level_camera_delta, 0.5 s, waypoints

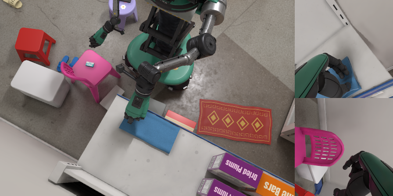R -333 1612 854, -77 61 17, -22 1 -98, 34, tips 15 13 125, 15 80 126, 7 43 74, -10 40 66, -21 39 60. L -36 1035 240, -1 100 -2, 41 2 91, 15, tips 15 -32 124, 24 -63 126, 6 -62 125, -10 -41 63, -21 -40 56. Camera 2189, 2 96 28, 100 -2 0

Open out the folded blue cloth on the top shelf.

R501500500500500501501t500499500i500501500m500500500r500500500l499500499 L499500500499499500488t501489497i499504498m500504498r500500500l500500501
